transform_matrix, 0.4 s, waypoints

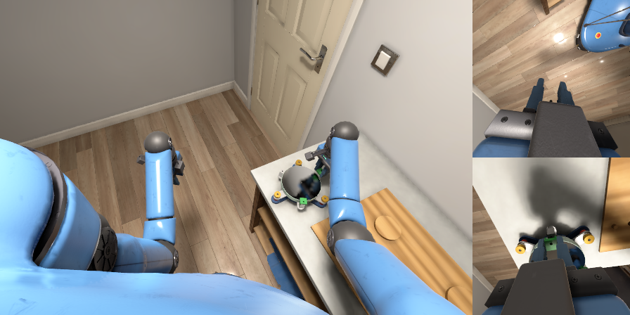R 617 -154 103, 1 0 -100, -73 -68 0, 23. L 420 363 98, 4 -2 -100, -99 -10 -4, 30. Base. Camera 98 21 852, 53 17 -83, 31 -95 0
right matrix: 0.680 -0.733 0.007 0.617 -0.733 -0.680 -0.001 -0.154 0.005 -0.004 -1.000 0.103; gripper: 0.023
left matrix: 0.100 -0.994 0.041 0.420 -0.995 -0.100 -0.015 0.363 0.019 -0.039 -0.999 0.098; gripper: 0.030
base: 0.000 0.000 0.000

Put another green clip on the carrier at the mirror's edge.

right matrix: 0.674 -0.739 -0.002 0.618 -0.739 -0.674 -0.004 -0.154 0.002 0.005 -1.000 0.097; gripper: 0.000
left matrix: 0.100 -0.994 0.041 0.420 -0.995 -0.101 -0.016 0.364 0.020 -0.039 -0.999 0.098
